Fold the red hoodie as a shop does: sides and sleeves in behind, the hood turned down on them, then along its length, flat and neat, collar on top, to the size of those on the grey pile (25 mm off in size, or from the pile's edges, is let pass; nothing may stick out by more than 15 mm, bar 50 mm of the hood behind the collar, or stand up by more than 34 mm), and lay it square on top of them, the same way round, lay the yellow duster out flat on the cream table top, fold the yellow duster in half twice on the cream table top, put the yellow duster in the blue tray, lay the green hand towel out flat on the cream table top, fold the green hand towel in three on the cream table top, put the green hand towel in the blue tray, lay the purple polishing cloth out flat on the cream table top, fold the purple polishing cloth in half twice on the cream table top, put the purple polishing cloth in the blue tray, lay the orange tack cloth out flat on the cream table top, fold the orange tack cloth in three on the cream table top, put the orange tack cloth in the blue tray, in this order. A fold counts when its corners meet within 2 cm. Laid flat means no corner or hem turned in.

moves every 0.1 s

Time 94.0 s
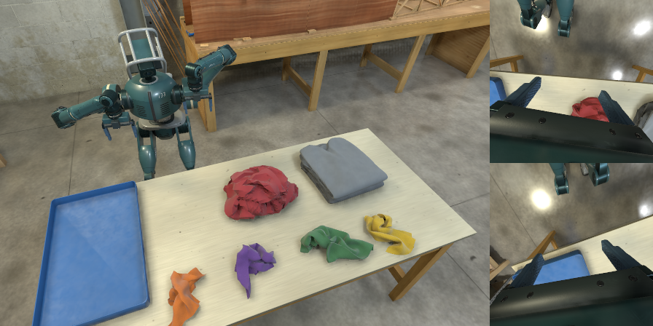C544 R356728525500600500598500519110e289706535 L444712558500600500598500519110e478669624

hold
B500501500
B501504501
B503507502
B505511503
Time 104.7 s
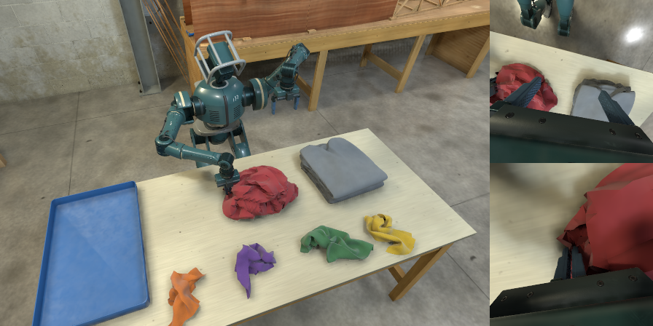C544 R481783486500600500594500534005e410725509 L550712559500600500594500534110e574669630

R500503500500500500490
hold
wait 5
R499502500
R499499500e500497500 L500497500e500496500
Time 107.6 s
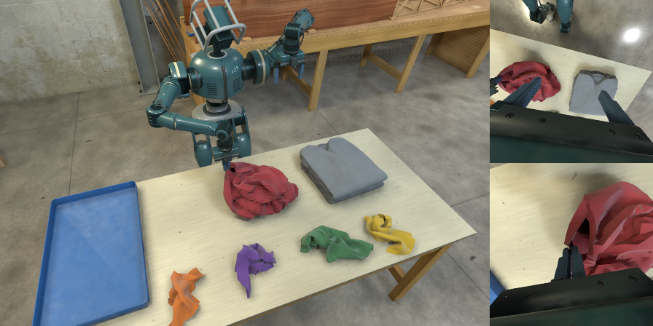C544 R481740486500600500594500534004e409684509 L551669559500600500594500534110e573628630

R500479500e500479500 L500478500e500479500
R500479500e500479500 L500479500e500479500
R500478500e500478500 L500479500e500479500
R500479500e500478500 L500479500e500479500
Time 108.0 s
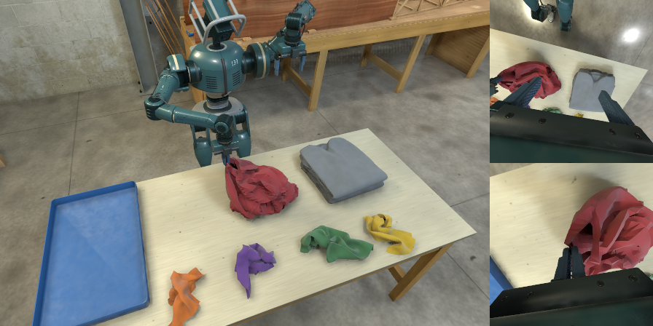C544 R481730486500600500594500534004e409674509 L551659559500600500594500534110e573619630

R500480500e500479500 L500481500e500479500
R500484500e500482500 L500484500e501481500
R500488500e500485500 L500488500e502484500
R500493500 L500493500
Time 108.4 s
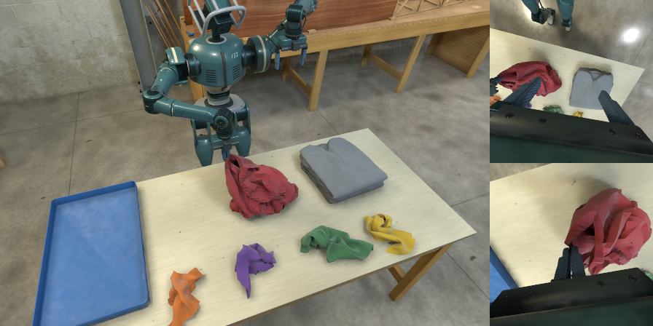C544 R481724486500600500594500534004e410666509 L551653559500600500594500534110e574610630

R500497500
hold
hold
hold
hold
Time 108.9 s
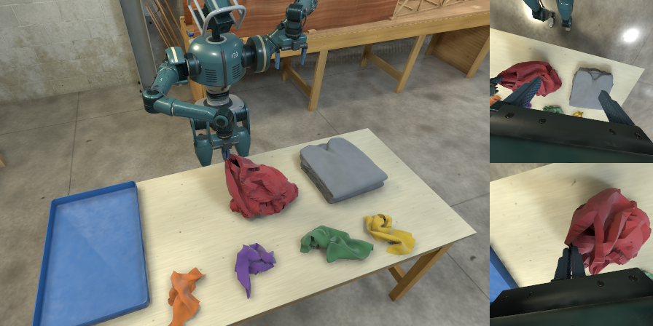C544 R481724486500600500594500534004e410666509 L551652559500600500594500534110e574610630

hold
hold
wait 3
R499477499494500498500
R499454498488500496500
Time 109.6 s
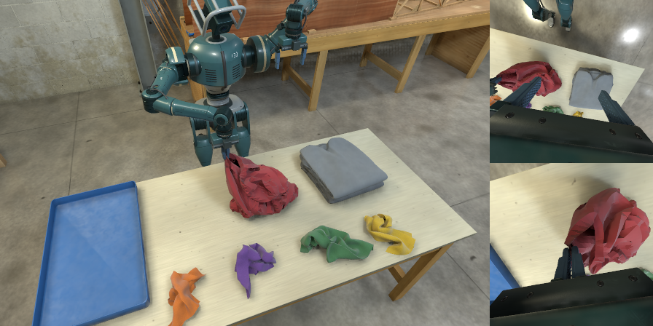C544 R481720486501600497594500534004e408664509 L551652559500600500594500534110e574610630

R498445497486500495500
R497446496486500495500
R498446496486500496500
R499445496486500496500
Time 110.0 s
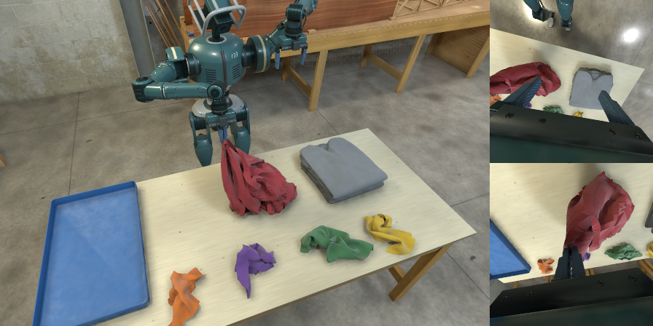C544 R480696484509596475594500534004e402653511 L551652559500600500594500534110e574610630

R499445497486500495500
R498446497485500495500
R498445497485500495500e492475509
R498444497486500495500
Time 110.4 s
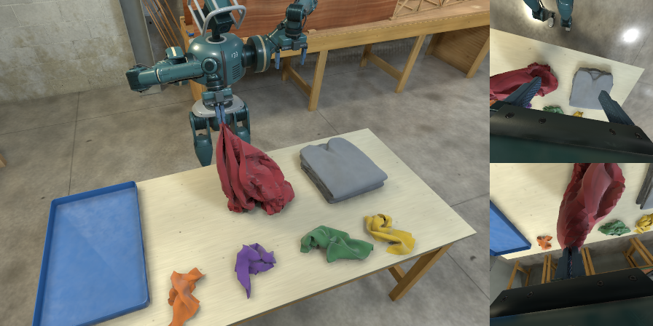C544 R479672483516588455594500534004e398643515 L551652559500600500594500534110e574609630

R499443498486500495500
R499446498486500495500
R498446500486500495500
R497447503486500496500
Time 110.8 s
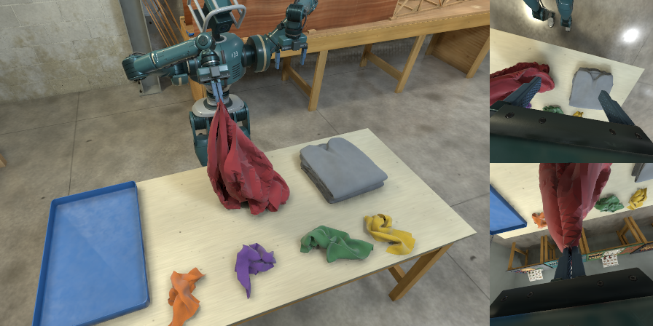C544 R479648482523575438594500534004e396634519 L551652559500600500594500534110e574609630

R496447505486500496500
R496447505486500495500
R496447505486500495500
R497446505486500496500
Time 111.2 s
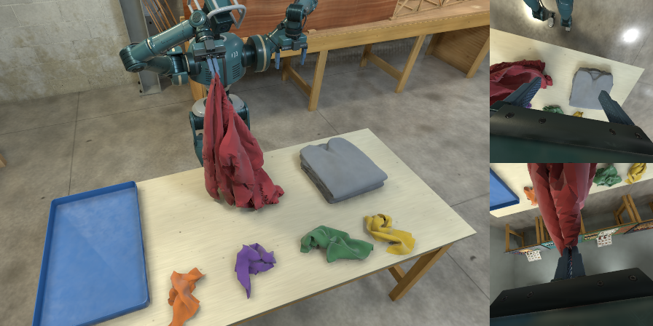C544 R477628483527561425594500534004e395627523 L551652559500600500594500534110e574609630

R496445505486500496500e499482514
R496445504487500495500 L500500501
R494445504486500495500
R494445504486500495500
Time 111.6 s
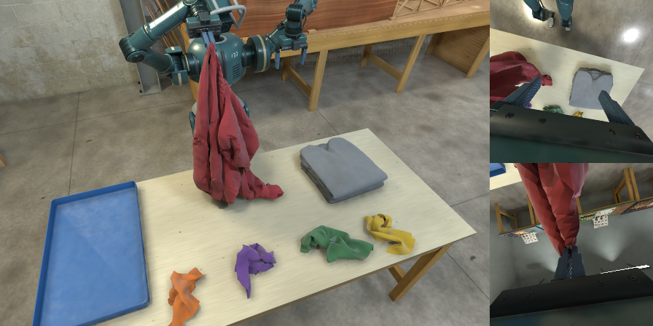C544 R475601485531541414594501534004e395619529 L551652559500600500594500534110e574610630

R495445505486500495500
R497444507486500495500
R497444507486500495500
R497445507485500495500
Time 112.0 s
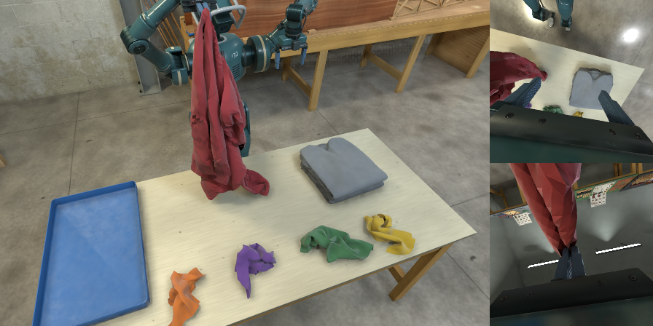C544 R473577488533521408594500534004e397613534 L551652559500600500594500534110e574610630

R496445506485500495500
R495445505486500495500
R495445506486500495500
R496449507486500496500
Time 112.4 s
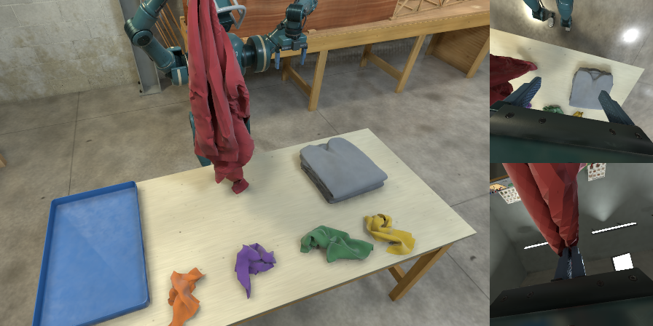C544 R471553490534500406594500534004e401608539 L551652559500600500594500534110e574610630

R497469505491501497500
R499489502
hold
hold
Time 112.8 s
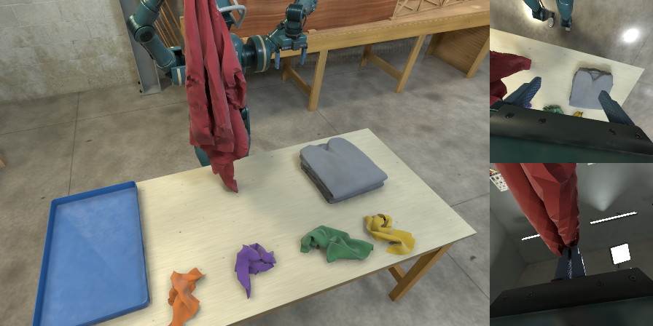C544 R470545491533492406594500533004e403606541 L551652559500600500594500534110e574610630

hold
hold
hold
R500499500
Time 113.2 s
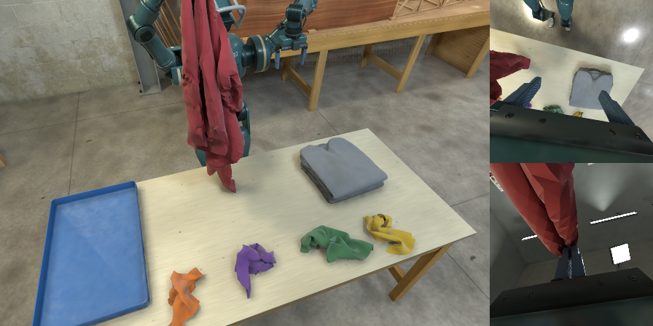C544 R470545491533492406594500533004e403606541 L551652559500600500594500534110e574610630

hold
hold
hold
hold
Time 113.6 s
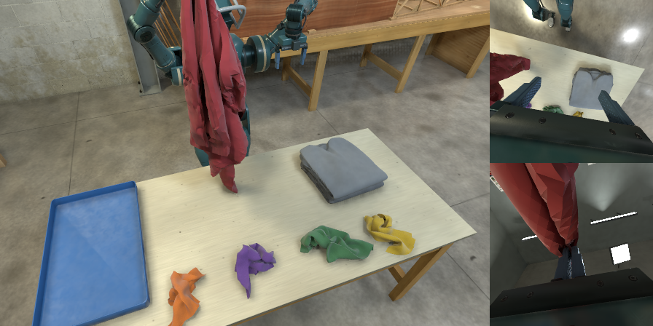C544 R470545491533492406594500533004e403606541 L551652559500600500594500534110e574610630

hold
hold
hold
hold
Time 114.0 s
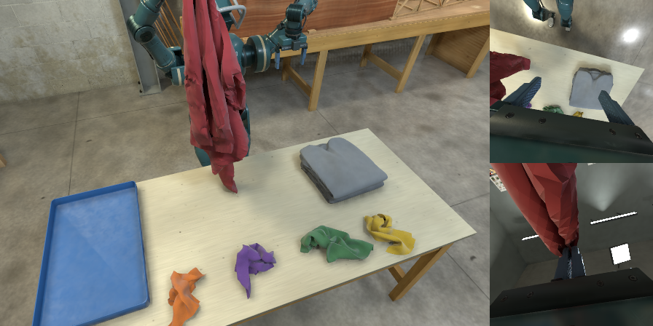C544 R470545491533492406594500533004e403606541 L551652559500600500594500534110e574610630

hold
hold
hold
hold
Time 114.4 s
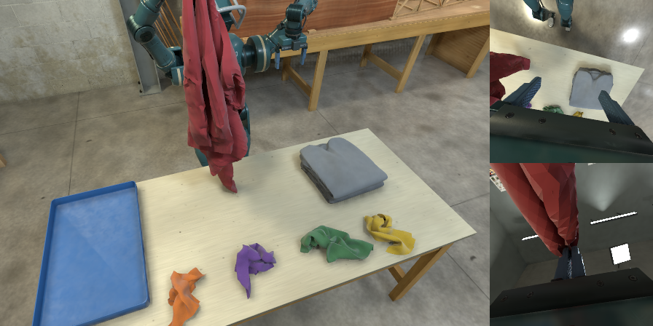C544 R470545491533492406594500533004e403606541 L551652559500600500594500534110e574610630

hold
hold
hold
hold
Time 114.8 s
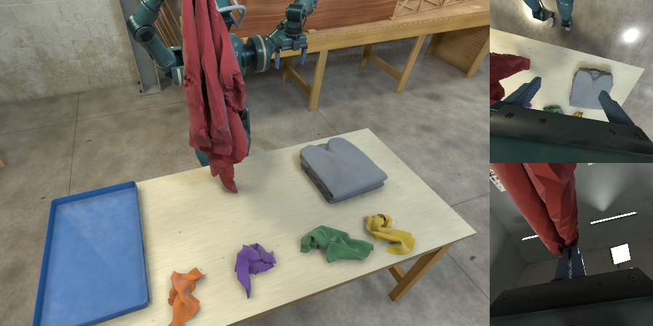C544 R470545491533492406594500533004e403606541 L551652559500600500594500534110e574610630

hold
hold
hold
hold
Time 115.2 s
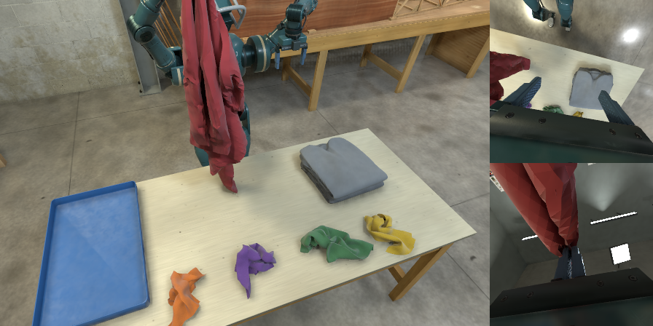C544 R470545491533492406594500533004e403606541 L551652559500600500594500534110e574610630

hold
hold
hold
hold
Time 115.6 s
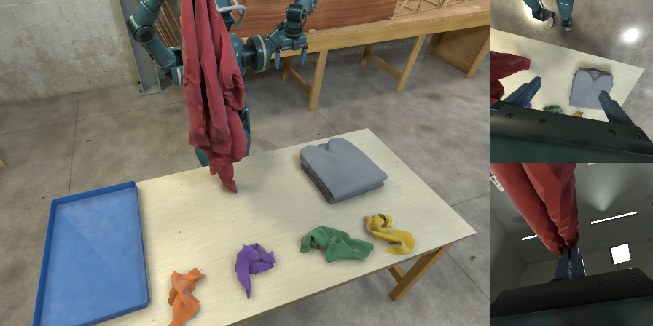C544 R470545491533492406594500533004e403606541 L551652559500600500594500534110e574610630

hold
hold
hold
hold
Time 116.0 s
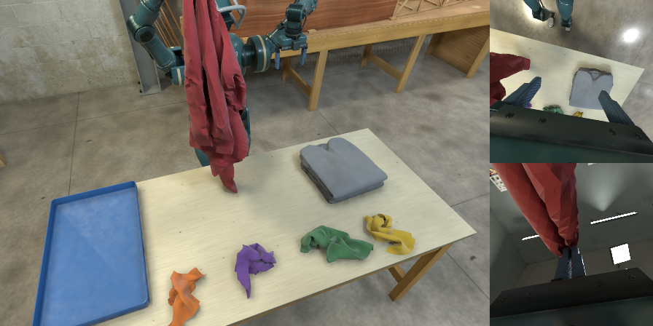C544 R470545491533492406594500533004e403606541 L551652559500600500594500534110e574610630

hold
hold
hold
hold
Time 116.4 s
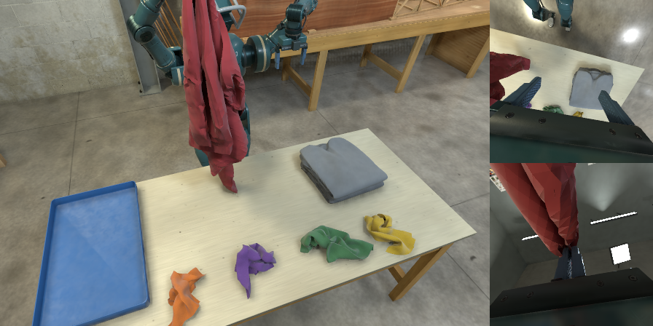C544 R470545491533492406594500533004e403606541 L551652559500600500594500534110e574610630

hold
hold
hold
hold
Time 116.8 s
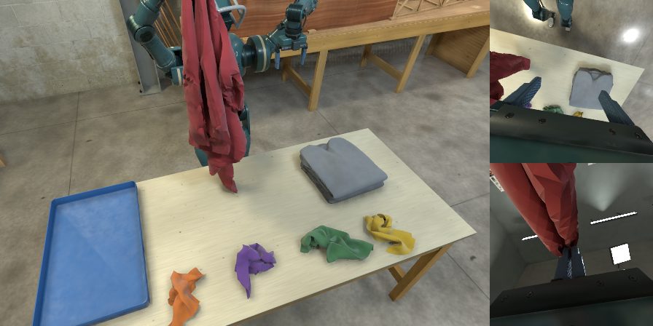C544 R470545491533492406594500533004e403606541 L551652559500600500594500534110e574610630

hold
hold
hold
hold
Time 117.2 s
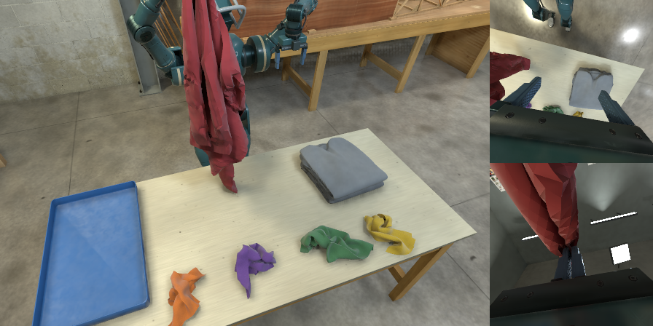C544 R470545491533492406594500533004e403606541 L551652559500600500594500534110e574610630

hold
hold
hold
hold
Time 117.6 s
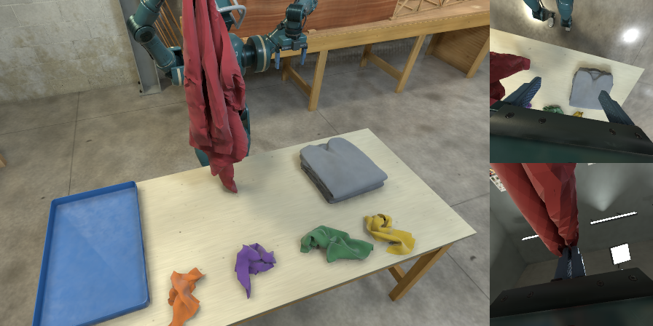C544 R470545491533492406594500533004e403606541 L551652559500600500594500534110e574610630

hold
hold
hold
hold
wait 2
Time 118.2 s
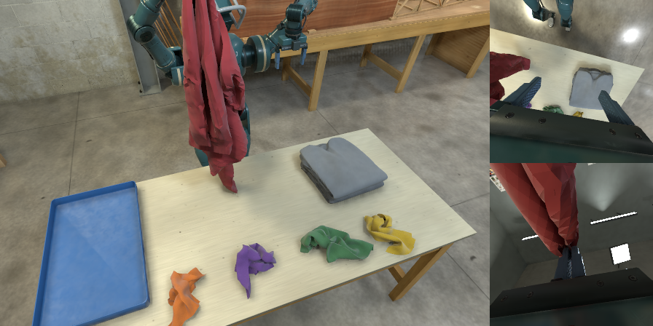C544 R470545491533492406594500533004e403606541 L551652559500600500594500534110e574610630

hold
hold
hold
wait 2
L501501500499501500500
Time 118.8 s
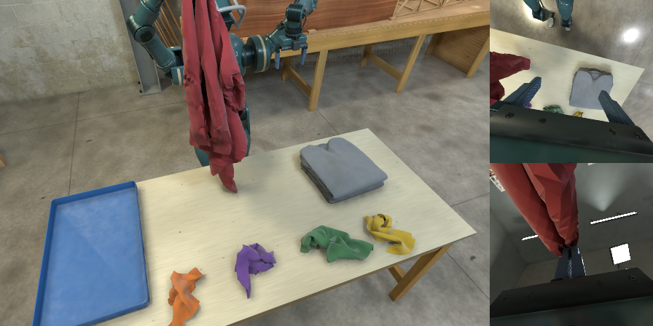C544 R470545491533492406594500533004e403606541 L551652559500600500594500534110e574610630

L504502499499502500500
L507503497498503499500
L509505495497504499500e502502504
L512507495496506499500
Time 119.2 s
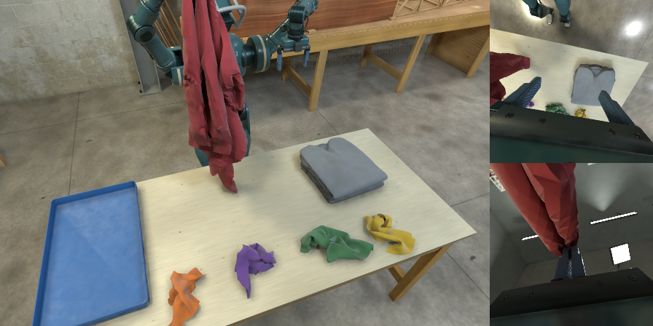C544 R470545491533492406594500533004e403606541 L554654557501600496596500528110e575611630

L515508494495508498500e505505507
L517510493494510498500e505505508
L520511492493511497500e506507509
L522512491492512496500e507509509
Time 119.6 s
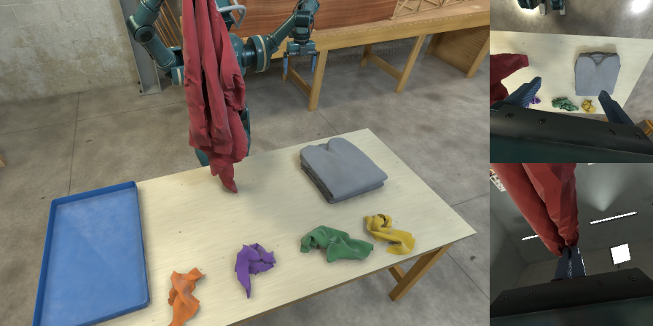C544 R470545491533492406594500533004e403606541 L562659554503599486599498513110e578613634

L523514491492514495500e508510509
L525516491492517493500e509512510
L526517490492518492500e509513510
L525518490492520491500e509514510
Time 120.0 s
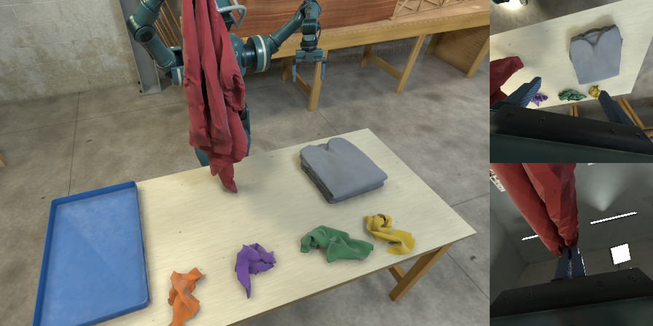C544 R470545491533492406594500533004e403606541 L574666550508596473598488487110e581619638

L525520490492522490500e510516511
L524521490492523489500e511518511
L521522490491526487500e511519511
L518523489491528485500e510520511
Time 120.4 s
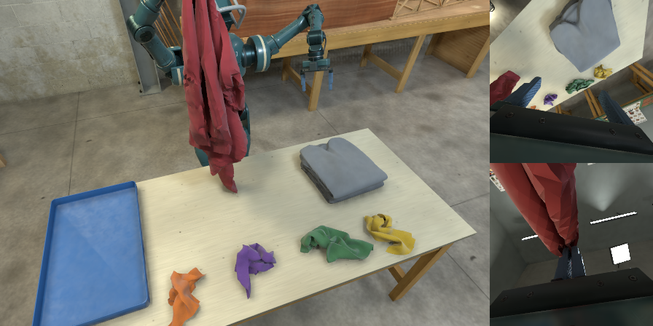C544 R471545491533492406594500533004e403606541 L584676545512589457582467454110e586627643

L514524489491529483500e510522509
L510524489492531482500e510523509
L504524488491533481500e510524508
L497524487490534479500
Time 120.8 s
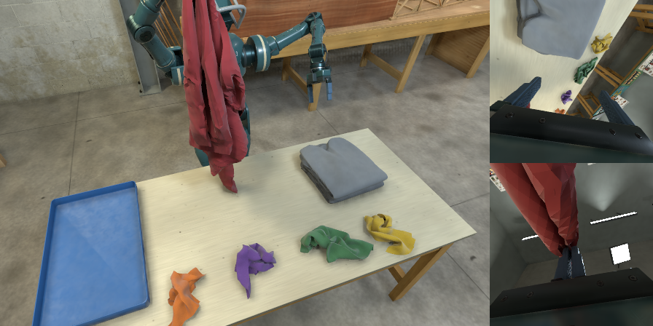C544 R471545491533492406594500533004e403606541 L587688540510579440539441429110e591637647

L490523487489534478500e508527505
L483522487488535477500
L476518485485537475500
L471509480478537473500e508536501
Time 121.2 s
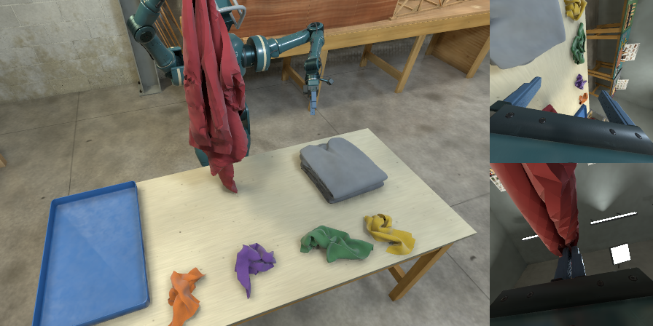C544 R470545491533492406594500533004e403606541 L579696532498562422474424440110e594650648

L472494474470533474500e508543500
L477478469465525479500
L485469469464518485500
L489470473467514489500
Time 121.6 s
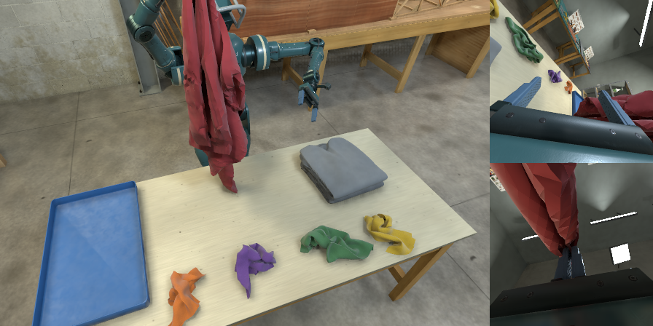C544 R470545491533492406594500533004e403606541 L570687519479519404438422498110e597669646

L489477477471512491500
L486491479476511490500e500537477
L483506481482511490500e498535475
L479520482488511489500
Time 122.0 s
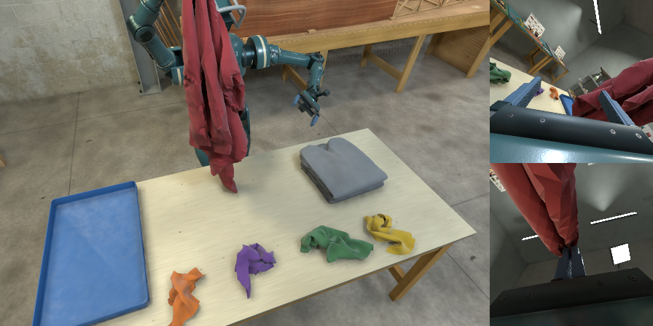C544 R470545491533492406594500533004e403606541 L563685510463492408430438534110e597685636

L475529483492511488500e495527473
L469535485494512487500
L464539487496513486500e493521471
L460540489497514485500
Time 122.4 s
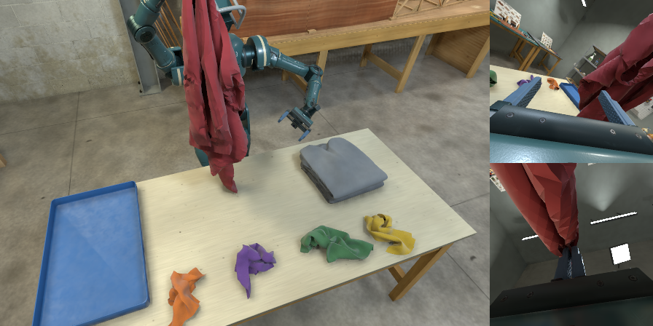C544 R470545491533492406594500533004e403606541 L548701503444494417427456553110e595696623

L459541492499515484500e491513471
L458542494499515484500
L459543497500516484500
L462543500501516483500e491506472
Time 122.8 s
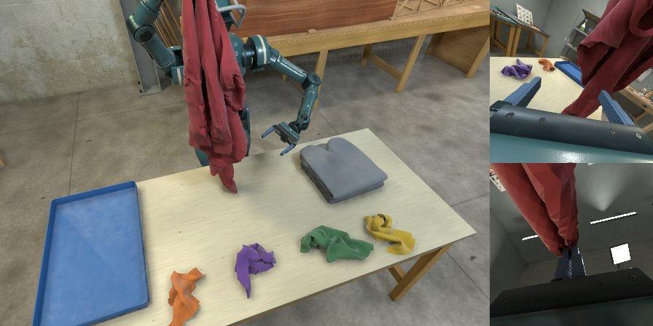C544 R470545491533492406594500533004e403606541 L530720500426510433434474570110e591701610

L466541502501515483500
L470540504501515483500
L475538505501514483500e490502477
L478536506501513484500
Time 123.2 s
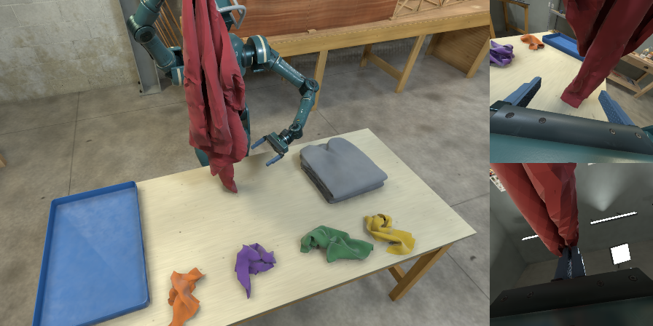C544 R470545491533492406594500533004e403606541 L518736501419528449444487582110e586703599

L482533506501512486500
L487528505501510487500
L491526505502509487500e492499485
L494522504501508489500
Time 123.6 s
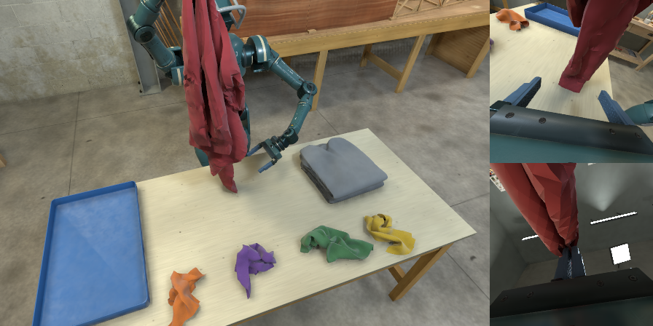C544 R470545491533492406594500533004e403606541 L512749503419546464457496590110e583703591

L495518504501507490500
L497514503501505492500
L498510502500504494500
L499507501500503496500
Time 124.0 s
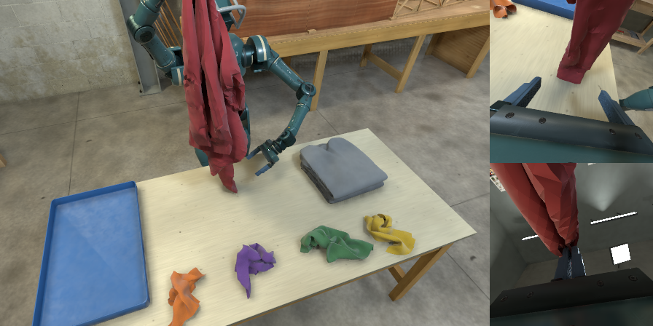C544 R470545491533492406594500533004e403606541 L510756505423557472465500594110e581702587

hold
L500501501
hold
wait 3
L487509496
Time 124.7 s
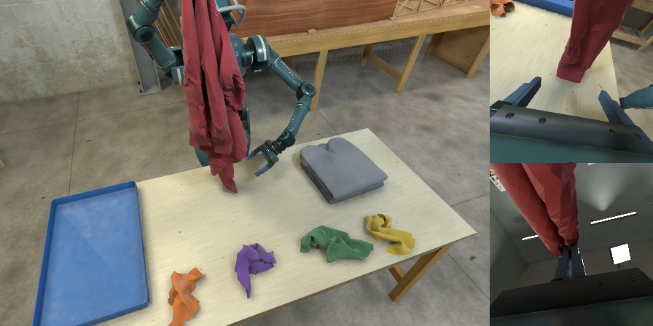C544 R470545491533492406594500533004e403606541 L510757505423557472466500594110e580702586

L475518492
L471521490
L471521490
L472520491
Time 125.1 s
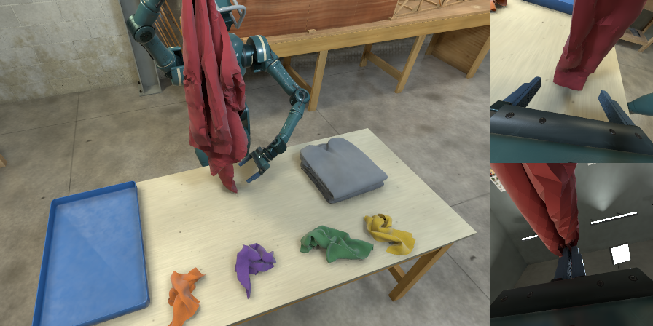C544 R470545491533492406594500533004e403606541 L500764501423557473466499594110e571708580

L473520491
L473520491
L473520491
L473520491
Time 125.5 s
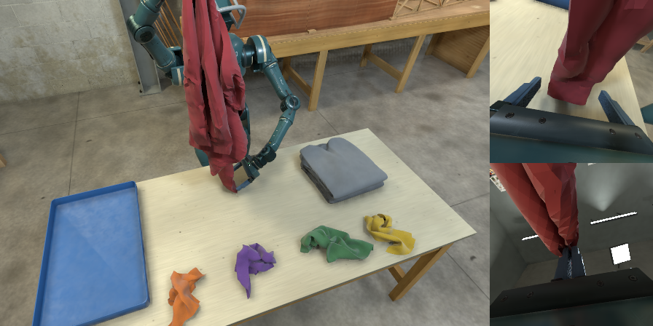C544 R470545491533492406594500533004e403606541 L486774496423557473466499594110e558714574

L476518492
L485511495
hold
hold
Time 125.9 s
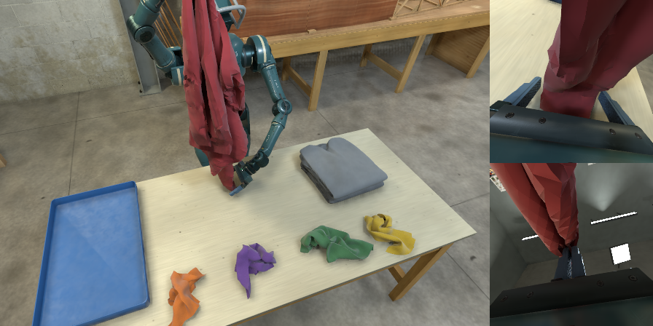C544 R470545491533492406594500533004e403606541 L479780494423557472466500594110e550717571

L501499500500500500460
L500499500500500500460
L500499500500500500460
L500500500500500500460
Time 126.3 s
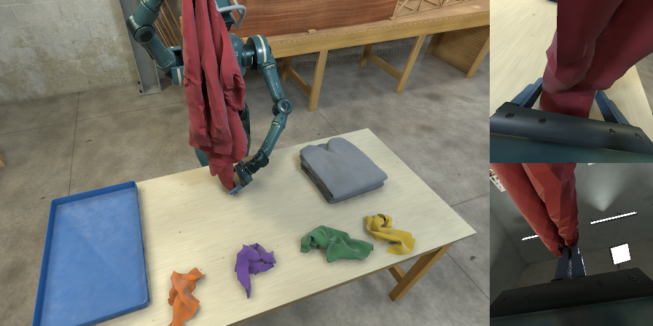C544 R470545491533492406594500533004e403606541 L479780494423557472466500594092e550716571

L500500500500500500490
L500500500500500500490
L500500500500500500490
L500500501500500500490
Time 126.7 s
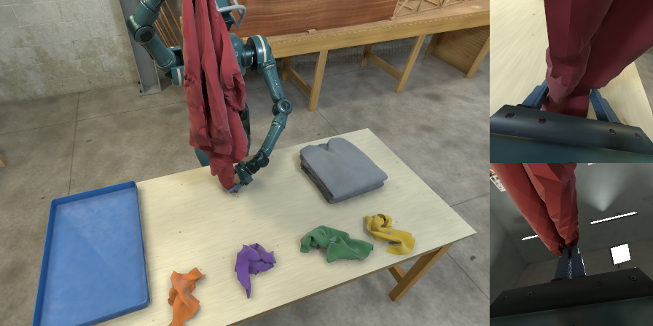C544 R470545491533492406594500533004e403606541 L479780494423557472466499594071e550717571

L500500501500500500490
L500500500500500500490
L500499500500500500490
L500499500500500500490
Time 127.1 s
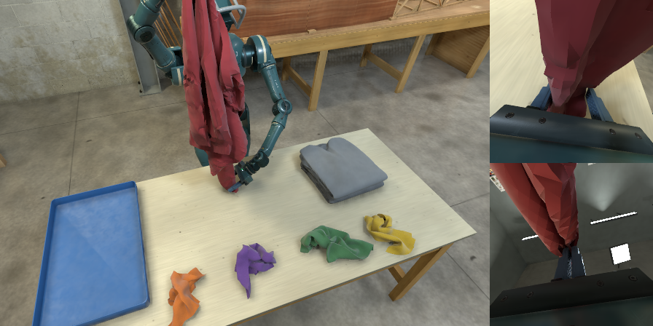C544 R470545491533492406594500533004e403606541 L479780494423557472466499594059e550717571

L500500500500500500490
L500500500500500500490
L500500501500500500490
L500500500499500500490
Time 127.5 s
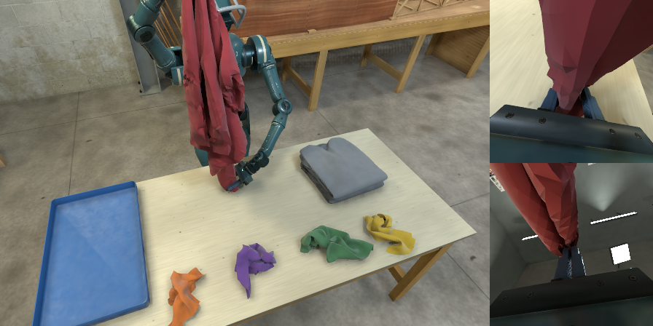C544 R470545491533492406594500533004e403606541 L479780494423557472466499594039e550716571

L500500500499500500490
L500500500500500500490
L500500501500500499490
L500499500500500500490
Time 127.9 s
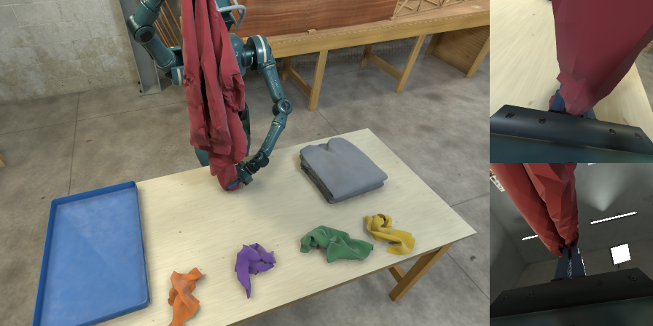C544 R470545491533492406594500533004e403606541 L479780494423557472466500594019e550717571

L500499500500500500491
L499500501500500500494
L500500500500500500495
hold
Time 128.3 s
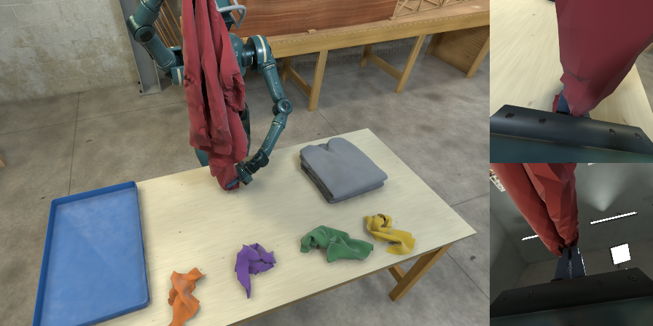C544 R470545491533492406594500533004e403606541 L479780494423557472466500594006e550717571

hold
hold
L500500500500500500490
hold
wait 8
